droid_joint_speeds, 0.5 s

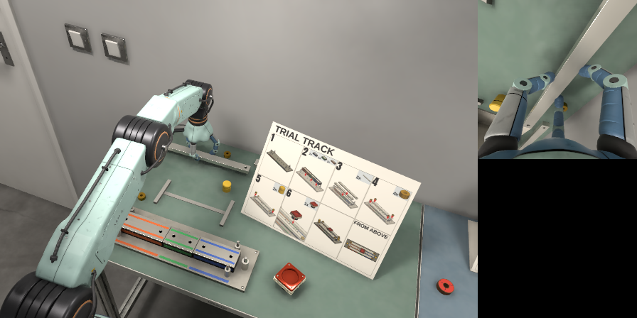R joints -3 66 42 -1 67 3, 688 33 34, 0 -1 -100, 100 0 0, 50, tips 0 -13 148, 36 25 147, -36 25 147. Torso joints 312. Base. Camera -196 -371 1011, 67 20 -71, 34 -94 6

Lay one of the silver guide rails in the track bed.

[0.00, -0.15, 0.18, 0.00, -0.03, 0.00, 0.75, 0.000, 0.000, 0.000, 0.000, 0.000, 0.000, 0.000, 0.000, 0.000, 0.000, 0.000, 0.000, 0.000]
